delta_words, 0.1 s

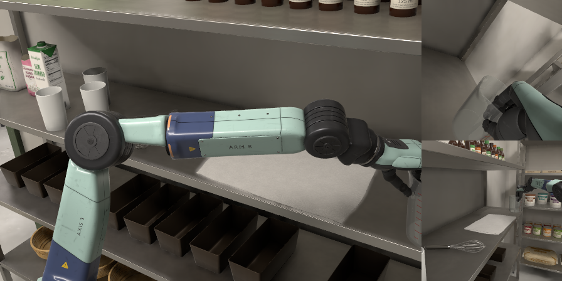R 332 522 757, 34 94 5, 93 -34 13, 0, tips 16 37 123, 21 51 125, 5 51 124, -12 56 121, -28 72 109. Camera 640, -4 46 89, 100 8 0

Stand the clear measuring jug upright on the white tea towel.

R left 4 up 24 away 5 tipright 3t503529485i497479490m500494497r500496498l500498500
